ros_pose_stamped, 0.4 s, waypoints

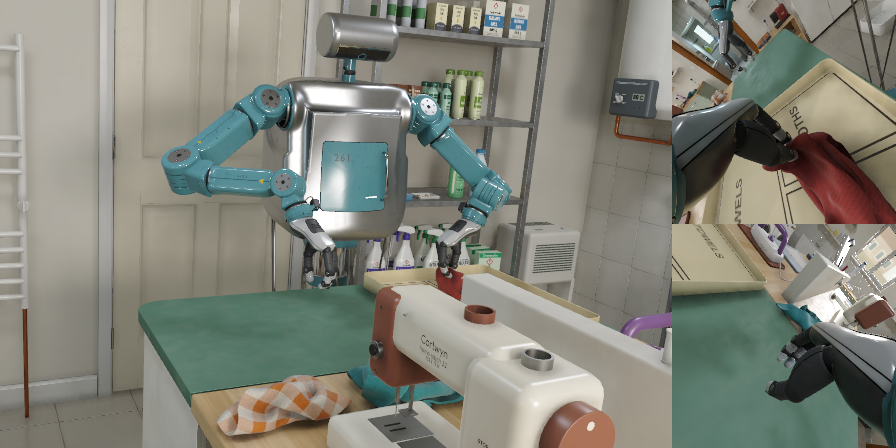R 463 -249 958, 0 0 -100, 96 29 0, 36, tips 15 22 124, 21 72 126, 4 72 126. L 401 142 935, 0 4 -100, -16 99 4, 2, tips 14 -35 126, 21 -51 126, 3 -52 125. Base. Camera 1827 -894 1417, -87 44 -21, 43 90 7
right_pose: {position: {x: 0.4633, y: -0.2488, z: 0.9576}, orientation: {x: 0.597, y: 0.802, z: 0.000, w: 0.000}}
right_gripper: {position: 0.0355}
right_thumb: {thumb_x: 0.0149, thumb_y: 0.0215, thumb_z: 0.1244}
right_index: {index_x: 0.0214, index_y: 0.0717, index_z: 0.1255}
right_middle: {middle_x: 0.0039, middle_y: 0.0723, middle_z: 0.1255}
left_pose: {position: {x: 0.4013, y: 0.1421, z: 0.9353}, orientation: {x: -0.080, y: 0.997, z: 0.018, w: 0.002}}
left_gripper: {position: 0.0015}
left_thumb: {thumb_x: 0.0142, thumb_y: -0.0348, thumb_z: 0.1258}
left_index: {index_x: 0.0206, index_y: -0.0505, index_z: 0.1257}
left_middle: {middle_x: 0.0029, middle_y: -0.0521, middle_z: 0.1255}
base: {forward: 0.0000, left: 0.0000, turn_left: 0.000}

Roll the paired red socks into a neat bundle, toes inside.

right_pose: {position: {x: 0.4634, y: -0.2489, z: 0.9575}, orientation: {x: 0.597, y: 0.802, z: 0.001, w: 0.000}}
right_gripper: {position: 0.0354}
right_thumb: {thumb_x: 0.0149, thumb_y: 0.0211, thumb_z: 0.1246}
right_index: {index_x: 0.0213, index_y: 0.0723, index_z: 0.1255}
right_middle: {middle_x: 0.0038, middle_y: 0.0722, middle_z: 0.1250}
left_pose: {position: {x: 0.4063, y: 0.1210, z: 0.9153}, orientation: {x: -0.077, y: 0.996, z: 0.054, w: -0.002}}
left_gripper: {position: 0.0000}
left_thumb: {thumb_x: 0.0195, thumb_y: -0.0744, thumb_z: 0.1070}
left_index: {index_x: 0.0188, index_y: -0.0269, index_z: 0.1138}
left_middle: {middle_x: 0.0054, middle_y: -0.0403, middle_z: 0.1185}
base: {forward: 0.0000, left: -0.0001, turn_left: 0.000}
